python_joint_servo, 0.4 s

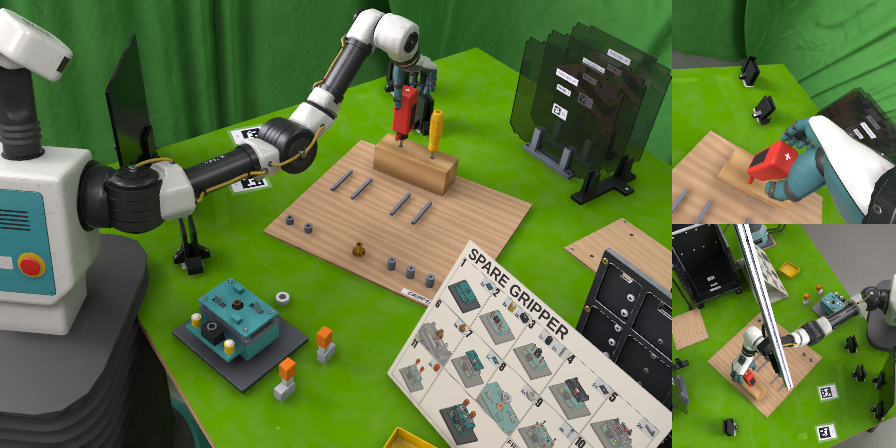R joints 91 45 51 17 -94 -6, 574 -659 219, 0 0 -100, 88 -47 0, 66, tips 15 7 125, 21 88 126, 4 89 125, -12 91 122, -27 90 109. Torso joints 155. Base. Camera -887 -596 1088, 75 5 -66, 9 -100 3
arm.servo_j([1.582, 0.787, 0.891, 0.301, -1.637, -0.111])
arm.gripper.move(0.066)
arm.move_thumb(0.015, 0.007, 0.125)
arm.move_index(0.021, 0.088, 0.126)
arm.move_middle(0.004, 0.089, 0.125)
arm.move_ring(-0.012, 0.091, 0.122)
arm.move_little(-0.027, 0.090, 0.109)
torso.move(0.155)
base.move(0.000, 0.000, 0.000)

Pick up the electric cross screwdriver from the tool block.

arm.servo_j([1.570, 0.789, 0.893, 0.311, -1.628, -0.106])
arm.gripper.move(0.072)
arm.move_thumb(0.015, 0.004, 0.125)
arm.move_index(0.021, 0.091, 0.126)
arm.move_middle(0.004, 0.091, 0.125)
arm.move_little(-0.027, 0.094, 0.107)
